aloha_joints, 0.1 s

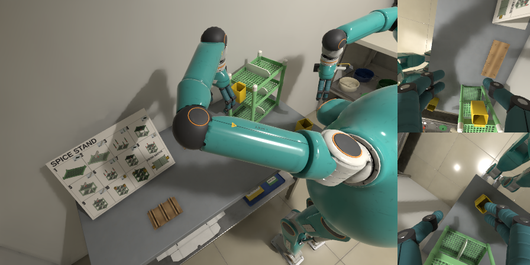R joints 87 63 -66 130 98 -98 -42, 316 -176 222, -2 -14 -99, -63 77 -9, 71, tips 0 -45 145, 12 44 146, -12 44 147. L joints 107 80 -80 104 -68 95 61, 418 279 340, -1 0 -100, 97 22 -1, 66, tips 0 43 146, 12 -41 147, -12 -41 147. Torso joints 488. Base. Camera -89 596 883, 60 -26 -76, -52 -85 -12
[1.865, 1.394, -1.402, 1.823, -1.183, 1.658, 1.061, 0.53, 0.000, 0.043, 0.146, 0.012, -0.041, 0.147, -0.012, -0.041, 0.147, 1.511, 1.094, -1.154, 2.276, 1.707, -1.711, -0.739, 0.57, 0.000, -0.045, 0.145, 0.012, 0.044, 0.146, -0.012, 0.044, 0.147, 0.488, 0.000, 0.000, 0.000]

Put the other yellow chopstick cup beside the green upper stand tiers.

[1.865, 1.394, -1.402, 1.823, -1.183, 1.658, 1.061, 0.53, 0.000, 0.042, 0.146, 0.012, -0.042, 0.147, -0.012, -0.041, 0.147, 1.492, 1.029, -1.182, 2.274, 1.659, -1.711, -0.845, 0.57, 0.000, -0.045, 0.145, 0.012, 0.044, 0.146, -0.012, 0.044, 0.147, 0.488, 0.000, 0.000, 0.000]
